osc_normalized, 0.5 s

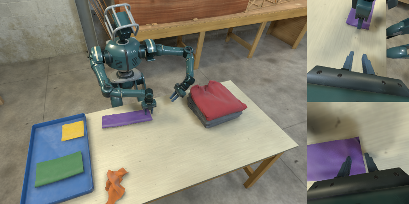R 424 88 820, 0 -3 -100, 2 100 -3, 41. L 413 290 906, 0 -64 -77, -100 0 0, 26. Base. Camera 1403 -184 1938, -68 22 -70, 30 95 0

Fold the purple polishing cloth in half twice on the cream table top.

[-0.002, -0.002, -0.043, 0.000, 0.000, 0.000, 0.26, 0.000, 0.000, 0.000, 0.000, 0.000, 0.000, 0.53, 0.000, 0.000, 0.000]
